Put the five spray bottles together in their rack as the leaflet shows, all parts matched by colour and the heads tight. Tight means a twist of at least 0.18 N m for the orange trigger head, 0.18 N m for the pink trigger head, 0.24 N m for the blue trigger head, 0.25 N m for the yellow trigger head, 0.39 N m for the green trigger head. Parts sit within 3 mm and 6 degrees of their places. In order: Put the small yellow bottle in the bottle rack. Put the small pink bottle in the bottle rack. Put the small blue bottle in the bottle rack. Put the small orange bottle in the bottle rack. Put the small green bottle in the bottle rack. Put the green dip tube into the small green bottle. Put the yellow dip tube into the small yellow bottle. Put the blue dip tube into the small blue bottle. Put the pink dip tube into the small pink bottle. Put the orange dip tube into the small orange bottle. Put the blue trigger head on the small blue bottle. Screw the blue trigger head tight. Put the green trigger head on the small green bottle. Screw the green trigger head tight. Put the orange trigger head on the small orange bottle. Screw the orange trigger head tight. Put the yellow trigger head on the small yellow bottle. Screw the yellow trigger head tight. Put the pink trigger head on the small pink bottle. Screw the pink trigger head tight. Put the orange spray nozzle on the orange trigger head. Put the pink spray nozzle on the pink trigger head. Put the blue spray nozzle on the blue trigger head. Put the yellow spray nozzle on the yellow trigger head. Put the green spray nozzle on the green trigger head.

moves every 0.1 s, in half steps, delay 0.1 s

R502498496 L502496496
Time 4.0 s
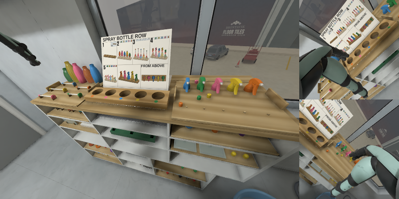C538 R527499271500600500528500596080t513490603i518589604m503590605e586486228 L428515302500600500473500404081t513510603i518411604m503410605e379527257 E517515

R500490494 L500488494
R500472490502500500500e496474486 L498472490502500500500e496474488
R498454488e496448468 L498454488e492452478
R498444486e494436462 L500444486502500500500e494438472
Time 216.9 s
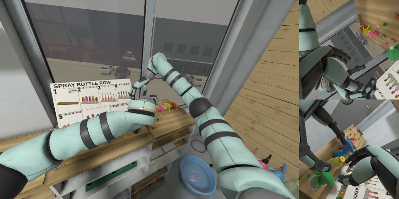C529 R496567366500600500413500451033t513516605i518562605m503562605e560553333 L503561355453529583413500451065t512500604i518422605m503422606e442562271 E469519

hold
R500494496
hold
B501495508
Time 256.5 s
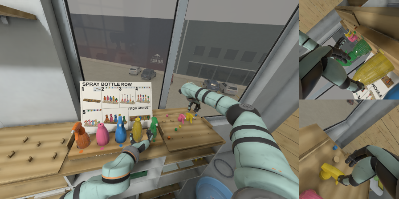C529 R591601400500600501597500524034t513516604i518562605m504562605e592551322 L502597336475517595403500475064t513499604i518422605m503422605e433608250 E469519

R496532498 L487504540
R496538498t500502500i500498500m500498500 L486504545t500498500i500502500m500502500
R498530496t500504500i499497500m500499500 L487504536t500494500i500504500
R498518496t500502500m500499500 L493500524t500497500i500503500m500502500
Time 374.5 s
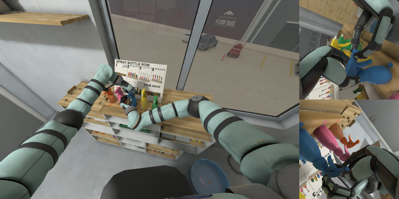C547 R470618361513500599401510513008t513528605i520548605m504550606e553582313 L473620373509594532403500525034t512484604i517438605m503438605e429586298 E494545

R496500496502504498500
hold
R500498498
hold
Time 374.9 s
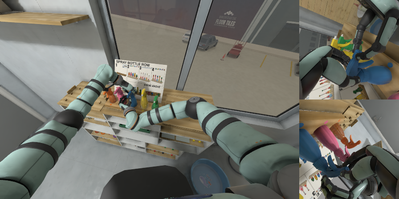C547 R469618361515498599402511515008t513528605i520548605m504550606e552583313 L473620373509594532403500525034t512484604i517438605m503438605e430586298 E494545

hold
R502498498500500498500
hold
R502498498
hold
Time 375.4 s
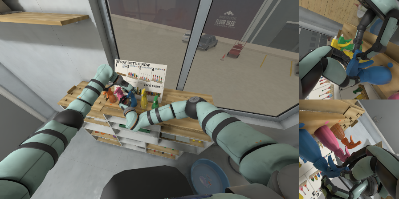C547 R469618361515498599402512515008t513528605i520548605m504550606e552583313 L473620373509594532403500525034t512484604i517438605m503438605e430586298 E494545

R502498498
hold
R502498498
hold
Rt499512496m500492496
R502498498498500498500t500513496m500491496
Rt500514495i499495498m500491495
hold
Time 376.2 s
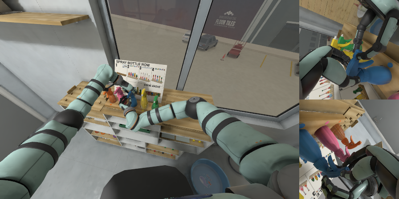C547 R469619360515499599402513515008t513528605i520548605m504550606e552583313 L473620373509594532403500525034t512484604i517438605m503438605e430586298 E494545

hold
Rt500509497i500497499m500494497
Rt500502500i500499500m500498500
Rt500499500i500501500m500501500
Rt500499500i500502500m500501500
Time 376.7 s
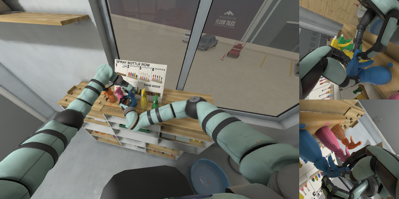C547 R469619360515499599402513515009t513527605i520548605m504550606e552583313 L473620373509594532403500525034t512484604i517438605m503438605e430586298 E494545

Rt500498500i500503500m500502500
Rt500498500i500503500m500502500
Rt500493499i500507500m500507499
Rt500491499i500511500m501510499
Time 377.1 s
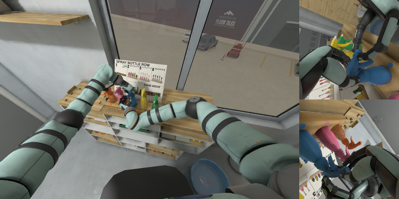C547 R469619360515499599402513515014t512525605i520551605m504553606e552583313 L473620373509594532403500525034t512484604i517438605m503438605e429586298 E494545

Rt500493500
Rm501504500
hold
hold
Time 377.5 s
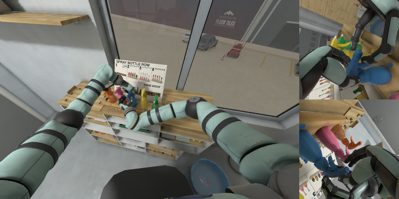C547 R469619360515499599402513515032t512517605i520561605m505562605e552583313 L473620373509594532403500525034t512484604i517438605m503438605e429586298 E494545

R502498496t500501500i500499500m500499500 L500494496
R500498488 L500488494
R499498474498502502500m500499500 L500478492
R507500456496506506500 L500462488
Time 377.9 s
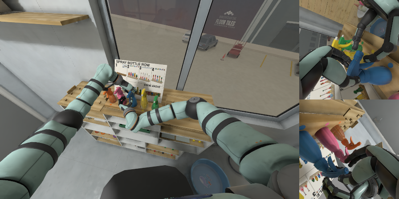C547 R469619358516500599402512515030t512518605i520561605m505561605e552584312 L473618372509594532403500525034t512484604i517438605m503438605e428586298 E494545

R520506439492510512500e516536486 L504446484
R540512431487518520500e527552475 L512434484
R560518434483524526500 L524432485
R577522446483526528500 L546444483502500500500
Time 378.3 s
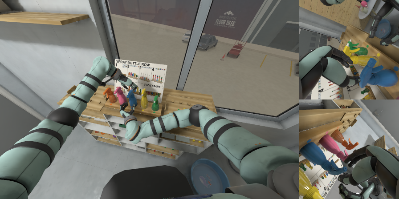C547 R478622344526514595404501527030t512518605i520560605m505560605e559596307 L475605370508594533403500525034t512484604i517438605m503438605e426582299 E494545

R589526458481528531500 L562464480
R599526467481530533500e571550452 L569488478
R603526473481530533500 L565508478
R601528475479528533500 L548518483
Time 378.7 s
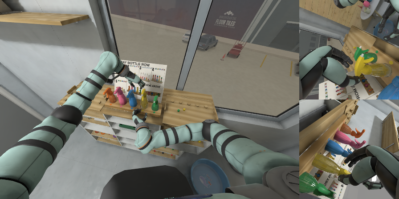C547 R499629337539537584413485547030t512518605i520560605m505560605e575607297 L489602366508594534403499525034t512484604i517438605m503438605e431583300 E494545

R601528475479528531500e577526444 L526516489
R601524475481530531500e577516444
R601522475481530531500e576508440 L500500498
R603522475479530531500e580498438
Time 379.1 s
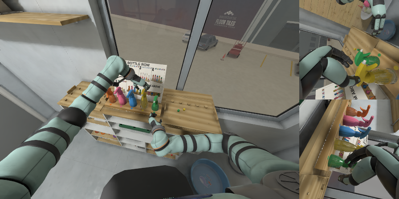C547 R522636332543561566430476568030t512518605i520560605m505560605e593611284 L493605365508594534403500525034t512484604i517438605m503438605e433584300 E494545

R603522477479528531500e580488440
R602522481481528531500e579478444
R598520493481530531500e573466454
R586516518479530531500e559458474
